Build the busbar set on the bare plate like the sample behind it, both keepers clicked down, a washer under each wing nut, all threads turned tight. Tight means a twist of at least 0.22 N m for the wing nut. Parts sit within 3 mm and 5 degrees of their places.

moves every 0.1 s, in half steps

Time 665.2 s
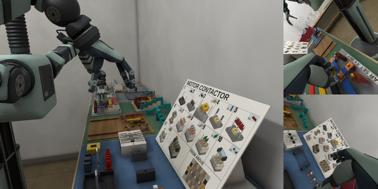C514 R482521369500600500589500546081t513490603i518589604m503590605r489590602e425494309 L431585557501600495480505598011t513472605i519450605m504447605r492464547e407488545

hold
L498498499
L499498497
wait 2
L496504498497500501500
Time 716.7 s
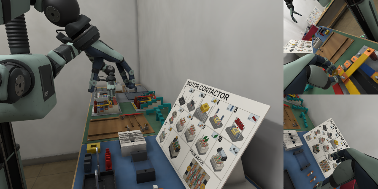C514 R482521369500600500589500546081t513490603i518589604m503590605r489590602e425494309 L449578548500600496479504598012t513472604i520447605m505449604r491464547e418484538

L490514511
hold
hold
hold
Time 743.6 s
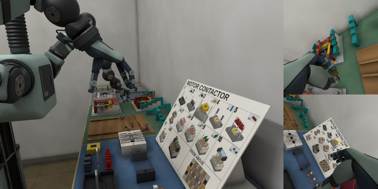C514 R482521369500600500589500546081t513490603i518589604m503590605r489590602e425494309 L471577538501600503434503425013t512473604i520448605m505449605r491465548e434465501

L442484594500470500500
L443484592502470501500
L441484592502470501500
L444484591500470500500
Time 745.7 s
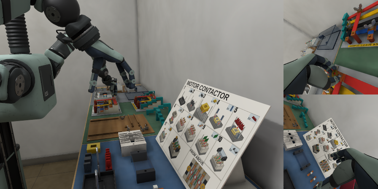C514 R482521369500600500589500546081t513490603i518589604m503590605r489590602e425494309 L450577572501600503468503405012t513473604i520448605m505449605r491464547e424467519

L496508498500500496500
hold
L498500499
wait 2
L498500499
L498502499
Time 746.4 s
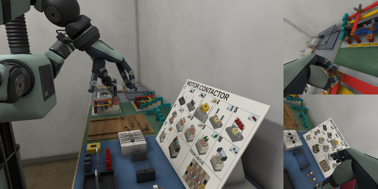C514 R482521369500600500589500546081t513490603i518589604m503590605r489590602e425494309 L450578572502600503468504405012t513473604i520448605m505449605r491464547e424468520

L498502499502500501500
hold
L497500501
L497502501
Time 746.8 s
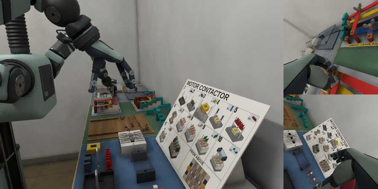C514 R482521369500600500589500546081t513490603i518589604m503590605r489590602e425494309 L450578572502600504468505405012t513473604i520448605m505449605r491464547e425468520

hold
L498502499
hold
L498502499
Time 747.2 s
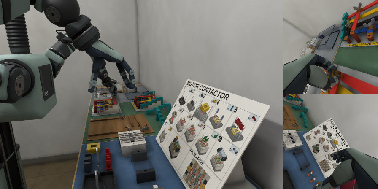C514 R482521369500600500589500546081t513490603i518589604m503590605r489590602e425494309 L450579572502600504468505405012t513473604i520448605m505449605r491464547e425469521

L498498499
L498498499
Li499508498
hold
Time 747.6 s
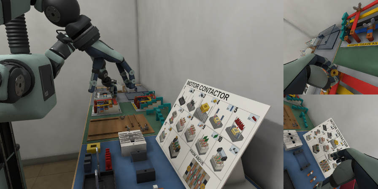C514 R482521369500600500589500546081t513490603i518589604m503590605r489590602e425494309 L450579572502600504468505405011t512472604i520447605m505452604r491464547e425469521

hold
hold
hold
L497502501
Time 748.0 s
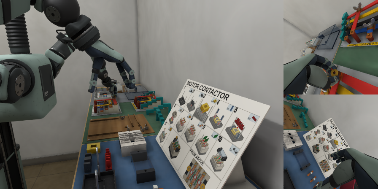C514 R482521369500600500589500546081t513490603i518589604m503590605r489590602e425494309 L450579572502600504468505405010t512472604i521447606m505452604r491464547e425469521

L497506501t503490497i498509497
L498510499
L498512499i498510497
L498512499m500502499
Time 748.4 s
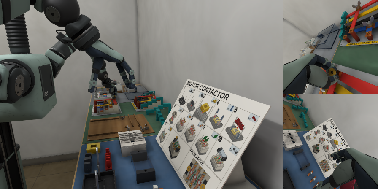C514 R482521369500600500589500546081t513490603i518589604m503590605r489590602e425494309 L450580571502600504468504405005t513470603i520451604m505452604r491464547e426470521

L497496501t500496499i500501500m500501500
Lt499500500i500498500
Lt499499500i500499500
L497498501
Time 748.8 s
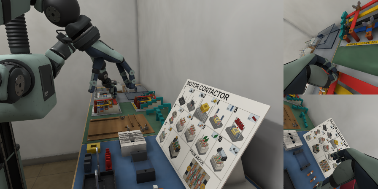C514 R482521369500600500589500546081t513490603i518589604m503590605r489590602e425494309 L450580572502600504468504405000t514466602i519453604m505453604r491464547e426470521

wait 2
Li500500501
Lt499502501i500498501m500498501r500501503
Lt499508501i500494501m500494501r500503505
Lt499511502i500492501m500492501r500501505
Lm500493501r500501505
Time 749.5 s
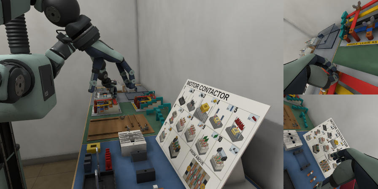C514 R482521369500600500589500546081t513490603i518589604m503590605r489590602e425494309 L450580572502600504468505405011t513472603i519448605m505448605r491466551e426470521

Lr500500505
L500494500
L498478499
L498462499
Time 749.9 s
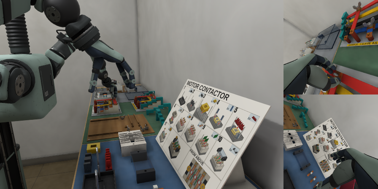C514 R482521369500600500589500546081t513490603i518589604m503590605r489590602e425494309 L450579572502600504468505405020t513477604i519445605m505445605r491466555e425468520

L496452498
L498452499
L498460499
L497472501
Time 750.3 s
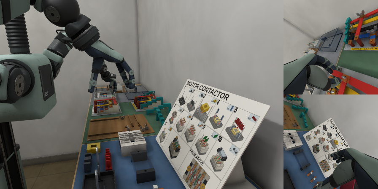C514 R482521369500600500589500546081t513490603i518589604m503590605r489590602e425494309 L450569571502600504468505405020t513477604i519445605m505445605r491466556e420462516

L497486501
hold
hold
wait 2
Lt506497500i501494501m500498501
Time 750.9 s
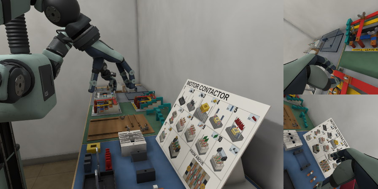C514 R482521369500600500589500546081t513490603i518589604m503590605r489590602e425494309 L450567572502600504468505405020t513477604i519445605m505444605r491466556e420461515

Lt527485496i502478500m500490503r500501508
Lt541469485i503451489m500462502r499490532
Lt538456471i502443478m499438488r496452544
Lt515450463i501457477m498440479r494417523
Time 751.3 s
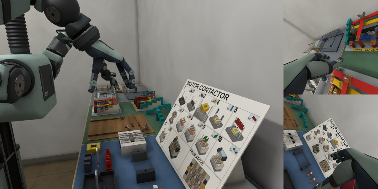C514 R482521369500600500589500546081t513490603i518589604m503590605r489590602e425494309 L450567572502600504468505405037t557445587i523393594m505398605r489445597e420461515

Lt495460469i500480484r495425501
Lt492479482i500494493
Lt493493496i498502502m500498498
Lt497507505i494521515m499524514r501509505
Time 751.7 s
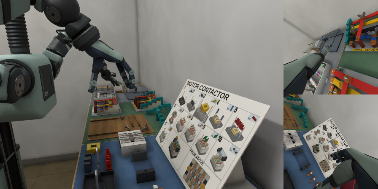C514 R482521369500600500589500546081t513490603i518589604m503590605r489590602e425494309 L450567572502600504468505405023t551415564i521385588m504374589r485384588e420461515

Lt492520511i491549522m500568511r503549512
Lt482532509i494567515m501582485r505577489
Lt473539500i498553505m502565461r505569462
Lt477531495i500530498m502529462r503537456
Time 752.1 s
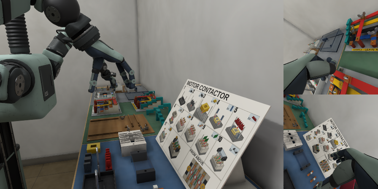C514 R482521369500600500589500546081t513490603i518589604m503590605r489590602e425494309 L450567572502600504468505405000t530448572i514450607m505460575r491464573e420461515

Lt485520496
Lt492509498i500503499m500501493
Lt496504498i501504499
L491500505497510496500r500500499
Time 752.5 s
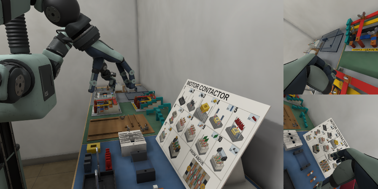C514 R482521369500600500589500546081t513490603i518589604m503590605r489590602e425494309 L450567572502600504467504406000t518462569i514457605m505463563r492466556e420461515

L479502512494522493500i500504499
L466510519494538490500e442508552
L459522525492550489500i500501500e455522558
L466530521493552488500e474538560
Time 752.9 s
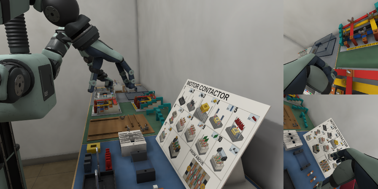C514 R482521369500600500589500546081t513490603i518589604m503590605r489590602e425494309 L443571575509600496442502419000t518463568i514460605m505463562r492466556e409463525

L478534514494546488500e490548557
L490532506496534489500e500546547
L495528502497522492500e504538533
L496516498
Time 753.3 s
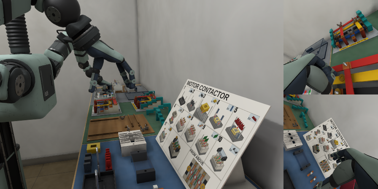C514 R482522369500600500589500546081t513490603i518589604m503590605r489590602e425494309 L442578577514599491426504433000t518463568i514460605m505463562r492466556e408472535

L497504496501504498500
L499498497
L498498499500500500500
hold
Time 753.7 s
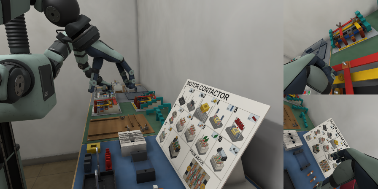C514 R482521369500600500589500546081t513490603i518589604m503590605r489590602e425494309 L442578577514599491425504434000t518463568i514460605m505463562r492466556e408473535

L501510498
L501522498
L498528499499500502500
L498526499
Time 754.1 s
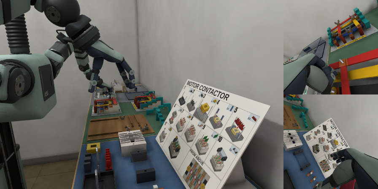C514 R482521369500600500589500546081t513490603i518589604m503590605r489590602e425494309 L442583577513599490425503434000t518463568i514460605m505463562r492466556e409476537

L498516499
hold
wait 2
L498500499
hold
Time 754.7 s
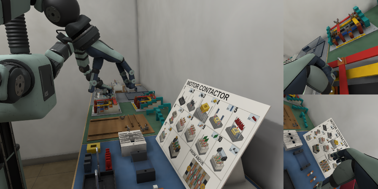C514 R482521369500600500589500546081t513490603i518589604m503590605r489590602e425494309 L442584577513599490425504434000t518463568i514460605m505463562r492466556e409477539

L498502499
hold
hold
L498502499
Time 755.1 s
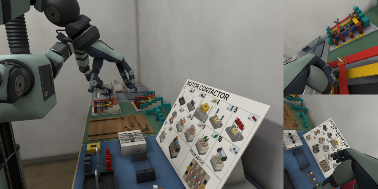C514 R482521369500600500589500546081t513490603i518589604m503590605r489590602e425494309 L442584577513599490425504434000t518463568i515460605m505463562r492466556e409477539

L496502503
L494500508
L492500512
L493502514
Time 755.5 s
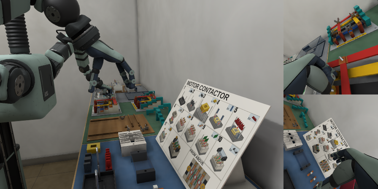C514 R482521369500600500589500546081t513490603i518589604m503590605r489590602e425494309 L441584578513599490425503434000t518463568i515461604m505463562r492466556e409478539

L493500514
L493500514
L493500514i499498501
L493500514
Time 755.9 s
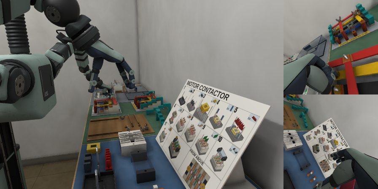C514 R482521369500600500589500546081t513490603i518589604m503590605r489590602e425494309 L441584581513599490425504434000t518463568i515461604m505463562r492466556e408479540

L494502513
L494502513
L494500508
hold
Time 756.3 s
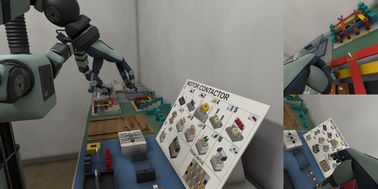C514 R482521369500600500589500546081t513490603i518589604m503590605r489590602e425494309 L440584584513599490425504433000t518463568i515460604m505463562r492466556e407480541

hold
hold
L498482499
L498468499
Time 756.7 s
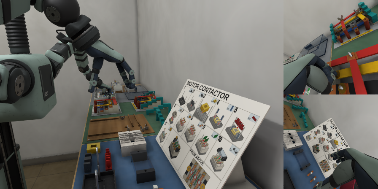C514 R482521369500600500589500546081t513490603i518589604m503590605r489590602e425494309 L439583584513599490425503433000t518463568i514459605m505463562r492466556e407479541

L500462500
L498468499i500501500
L499480497
hold
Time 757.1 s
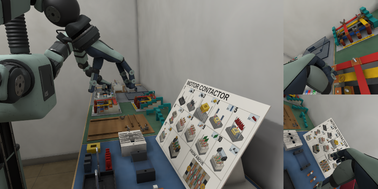C514 R482521369500600500589500546081t513490603i518589604m503590605r489590602e425494309 L440577584513599490425504433000t518463568i514459605m505463562r492466556e407475538

hold
hold
L498478499
L498458499
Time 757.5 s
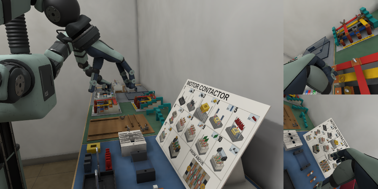C514 R482521369500600500589500546081t513490603i518589604m503590605r489590602e425494309 L440576584513599490426503433000t518463568i514460605m505463562r492466556e407474537

L499452497
L497460496
L496478498
L497492501
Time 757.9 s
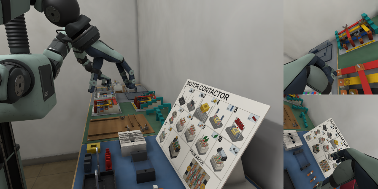C514 R482521369500600500589500546081t513490603i518589604m503590605r489590602e425494309 L440568584513599491426504433000t518463568i514460605m505463562r492466556e407469533

hold
hold
Li500499500
Lt500500506i499492502
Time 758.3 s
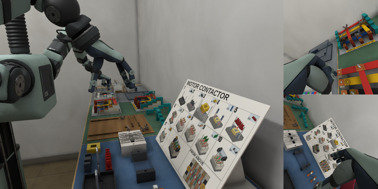C514 R482521369500600500589500546081t513490603i518589604m503590605r489590602e425494309 L440568584513599490425504433000t518463568i515461604m505463562r492466556e406469533

Lt498507524i498476504
Lt496527536i497460502
Lt496543530i499457498
Lt497540515i500470496
